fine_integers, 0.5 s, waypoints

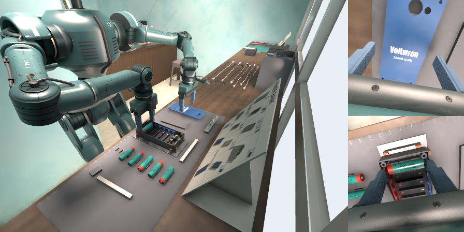R 366 -42 58, 0 0 -100, 0 100 0, 69. L 424 216 43, 0 0 -100, -4 -100 0, 100. Base. Camera 754 -465 462, -43 72 -54, 85 52 2
36628,-4184,5828,50,-31383,-15,6876,42392,21594,4317,-31384,580,-1,9961,0,0,0

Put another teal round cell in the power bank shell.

37331,-10772,7210,42,-31392,-17,6876,42388,21595,4320,-31384,580,-1,9961,-20,-8,0
